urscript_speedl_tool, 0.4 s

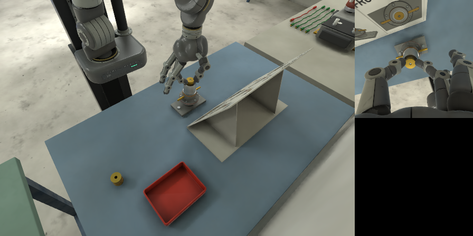R 45 483 548, 0 100 -3, -95 -1 -31, 22, tips 0 -33 176, 30 95 177, 0 13 177, -30 94 176. Camera 631, 0 80 60, 100 -1 0

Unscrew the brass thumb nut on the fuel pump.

speedl(in_tool([0.005, -0.004, 0.001, 0.01, 0.01, -0.40]), a=5)
rq_move(244)
set_thumb([0.000, 0.016, -0.006])
set_index([0.000, 0.000, 0.000])
set_middle([0.000, -0.023, -0.013])
set_ring([0.000, 0.000, 0.000])
